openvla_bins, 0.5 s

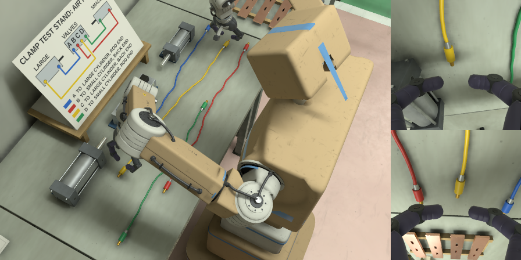R 125 -365 1605, 15 25 96, -89 -39 25, 30, tips 0 -24 130, 0 23 131. L -231 110 1317, -20 71 68, 78 54 -33, 30, tips 0 23 130, 0 -23 130. Base. Camera 1254, 1 -51 -86

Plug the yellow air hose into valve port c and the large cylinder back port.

128 124 134 133 133 138 61 128 128 128 128 128 128 128 130 130 127 118 117 60 128 128 128 128 128 128 128 128 128
